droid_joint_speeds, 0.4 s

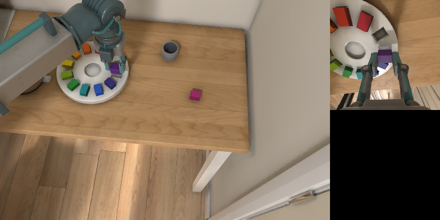R joints 39 90 161 166 0 -89 -32, 666 -493 64, 0 -1 -100, -12 -99 1, 29. Torso joints 605. Base. Camera 185 -641 801, 43 -1 -90, 7 -100 4

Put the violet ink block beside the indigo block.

[0.00, -0.02, 0.000, 0.000, 0.00, 0.02, 0.00, 0.79, 0.000, 0.000, 0.000, 0.000]
